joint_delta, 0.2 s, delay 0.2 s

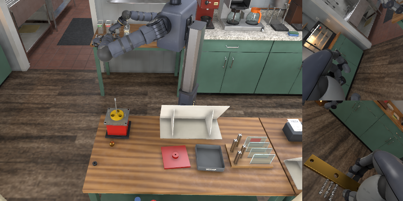R joints 52 30 -56 94 48 -64 16, 599 -70 1125, 4 3 -100, 80 59 5, 18, tips 15 30 124, 23 63 125, 6 63 125, -10 43 56, -22 42 51. L joints 64 47 -85 108 16 -47 58, 604 136 1126, 38 0 -93, -84 42 -34, 27, tips 16 -18 106, 16 -76 107, 6 -44 74, -10 -40 66, -21 -39 60. Torso joints 928. Base. Camera -493 1403 2000, 34 -68 -65, -89 -46 1

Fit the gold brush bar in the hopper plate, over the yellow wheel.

R500499500501499499502485t503529489i498484494m499486494r500500500l500500500 L500503500502501501499499t500500500i500500500m500500500r500500499l500500500 B500500638
